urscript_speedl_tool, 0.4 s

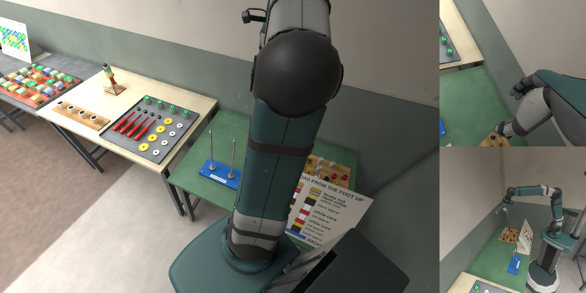R 149 345 637, 3 98 -17, 9 17 98, 60, tips 15 11 125, 21 85 126, 4 87 125. Base. Head -36 52. Camera 1645, 0 78 62, 100 0 0

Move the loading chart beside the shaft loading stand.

speedl(in_tool([-0.136, -0.085, 0.165, 0.31, 0.00, 0.15]), a=5)
rq_move(85)
set_thumb([0.000, 0.000, 0.000])
set_index([0.000, 0.000, 0.000])
set_middle([0.000, 0.000, 0.000])
set_base([0.000, 0.000, 0.000])
set_head([0.00, 0.00])
